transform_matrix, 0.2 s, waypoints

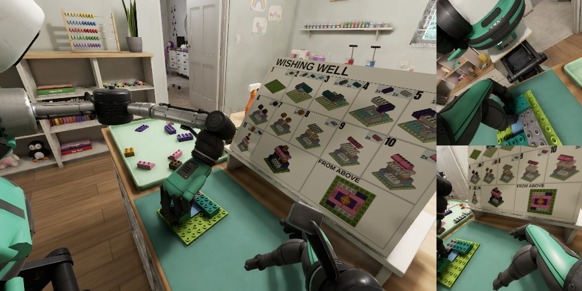R 463 -292 64, 0 70 -72, 100 0 0, 96, tips 15 -12 123, 21 106 124, 4 106 125, -13 107 122, -28 104 102. L 397 -87 33, -5 3 -100, 100 3 -5, 20, tips 16 -26 125, 24 -60 126, 6 -61 126, -10 -43 56, -22 -41 51. Camera 222 -382 393, 63 62 -48, 72 -70 4
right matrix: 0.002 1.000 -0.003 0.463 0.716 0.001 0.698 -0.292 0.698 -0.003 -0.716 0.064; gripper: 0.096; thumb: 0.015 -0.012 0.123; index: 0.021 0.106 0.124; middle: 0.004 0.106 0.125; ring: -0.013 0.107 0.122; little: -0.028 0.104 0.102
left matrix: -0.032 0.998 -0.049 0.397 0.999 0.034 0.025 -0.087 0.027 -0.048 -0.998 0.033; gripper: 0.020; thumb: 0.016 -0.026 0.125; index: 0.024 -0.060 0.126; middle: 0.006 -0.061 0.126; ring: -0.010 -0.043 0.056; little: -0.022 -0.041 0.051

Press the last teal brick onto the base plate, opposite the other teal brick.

right matrix: 0.002 1.000 -0.003 0.463 0.716 0.001 0.698 -0.292 0.698 -0.004 -0.716 0.064
left matrix: -0.032 0.998 -0.049 0.397 0.999 0.033 0.026 -0.087 0.028 -0.048 -0.998 0.030; gripper: 0.005; thumb: 0.020 -0.052 0.117; index: 0.022 -0.047 0.122; middle: 0.006 -0.049 0.121; little: -0.022 -0.041 0.052
